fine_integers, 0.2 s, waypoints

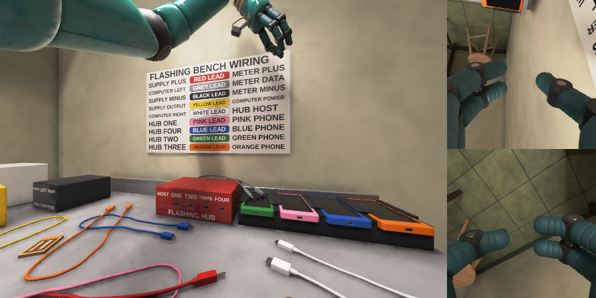R 328 -538 182, 0 0 -100, 9 100 0, 20, tips 0 -19 129, 12 18 130, -12 18 130. L 589 200 468, 37 -47 -80, 83 55 7, 27, tips 0 23 145, 12 -22 146, -12 -22 146. Base. Head 40 0. Camera 168 58 186, 77 64 0, 64 -77 0
32808,-53768,18220,1481,31378,-5,2029,0,-1912,12947,1152,1827,13042,-1151,1827,13042,58868,20033,46777,12267,22149,-3221,2729,0,2277,14544,1151,-2171,14615,-1151,-2154,14623,0,0,0,6971,-1

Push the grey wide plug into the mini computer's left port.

32809,-53774,18211,1482,31380,-5,2020,0,-1894,12942,1152,1838,13034,-1152,1837,13034,58238,19813,41783,13671,22948,-2680,2738,0,2288,14542,1152,-2123,14624,-1152,-2166,14618,-12,13,1,6964,-1
